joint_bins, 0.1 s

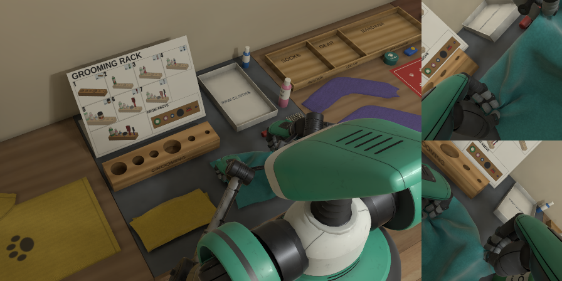R joints 19 68 -35 130 35 -64 48, 420 -232 112, 0 -2 -100, 99 12 -1, 0, tips 15 42 123, 20 56 126, 2 52 124, -13 48 122, -28 49 109. L joints 26 7 -55 95 0 -72 40, 438 -91 24, 1 -3 -100, -95 33 -2, 3, tips 16 -42 121, 21 -60 124, 4 -61 124, -13 -58 122, -28 -59 109. Torso joints 313. Base. Camera -240 456 1272, 53 -35 -77, -53 -85 3

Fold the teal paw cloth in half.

128 129 129 129 129 127 129 0 128 128 128 128 128 128 128 128 128 128 128 128 128 128 128 128 130 129 133 130 124 127 0 128 128 128 128 128 128 128 129 128 128 129 128 128 128 128 128 128 128 128
